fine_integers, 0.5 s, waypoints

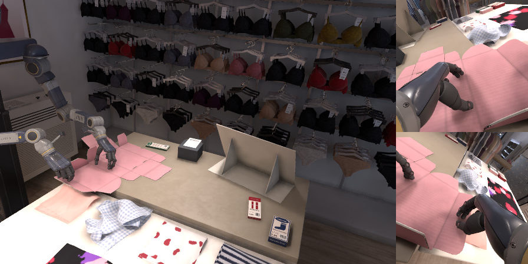R 588 -67 43, 7 14 -99, 100 -5 7, 8, tips 15 35 124, 24 58 125, 6 59 125, -10 40 66, -21 39 59. L 610 130 20, 6 -37 -93, -100 -4 -5, 77, tips 15 -1 124, 24 -93 126, 6 -93 126, -10 -40 66, -22 -39 60. Base. Camera 1592 -785 820, -40 82 -41, 88 46 7
58820,-6712,4307,-22323,-21305,-2291,839,1505,3529,12404,2385,5832,12542,647,5904,12533,-957,4011,6625,-2122,3889,5937,61036,13009,1956,20646,-19975,4520,7723,1470,-54,12441,2387,-9295,12575,647,-9260,12576,-971,-3990,6633,-2167,-3890,5980,0,0,0

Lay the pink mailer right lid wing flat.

56602,-1935,11490,-22073,-21028,-2530,2067,1492,2895,12405,2384,6469,12538,648,6470,12531,-959,4015,6640,-2101,3889,5938,60992,13013,1300,20622,-20028,4492,6234,972,-842,12452,2384,-9317,12572,547,-9260,12576,-974,-3981,6632,-2151,-3885,5979,-5,5,0
